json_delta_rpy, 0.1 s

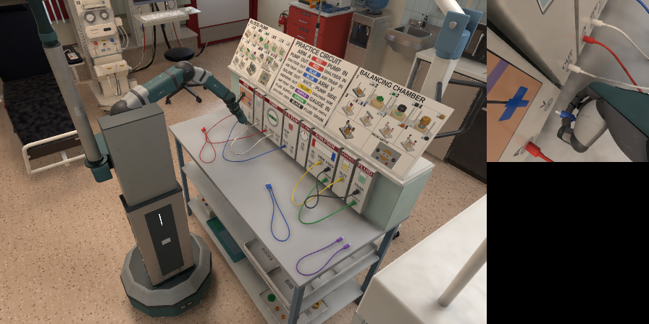R 213 -706 915, 64 -46 -61, -72 -9 -68, 1, tips 17 35 105, 19 56 107, 7 46 62. Base. Camera -1230 199 1978, 65 -41 -64, -53 -85 0

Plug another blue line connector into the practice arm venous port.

{"arm": {"position": {"x": -0.3, "y": -0.9, "z": -0.5}, "rotation": {"roll": 0.2, "pitch": 0.1, "yaw": -0.1}, "grip": 0.00}}
